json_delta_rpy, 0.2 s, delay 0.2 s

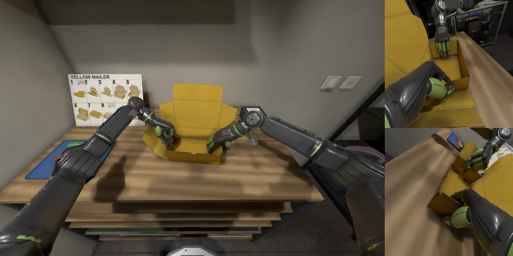R 500 -128 21, 0 1 -100, 14 99 1, 39, tips 16 36 123, 21 94 126, 4 85 125, -12 88 121, -28 90 109. L 519 112 60, -43 -17 -89, -15 98 -11, 0, tips 16 -40 124, 17 -52 126, 7 -45 63, -10 -43 56, -22 -42 51. Base. Head 0 40. Camera 108 -1 502, 77 0 -64, 0 -100 0

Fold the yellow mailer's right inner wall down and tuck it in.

{"right": {"grip": 0.11, "thumb": {"thumb_x": -0.6, "thumb_y": -1.6, "thumb_z": 1.7}, "middle": {"middle_x": -0.6, "middle_y": -2.4, "middle_z": -0.8}, "ring": {"ring_x": 0.0, "ring_y": -2.2, "ring_z": -0.9}, "little": {"little_x": 0.1, "little_y": -1.9, "little_z": 0.7}}}
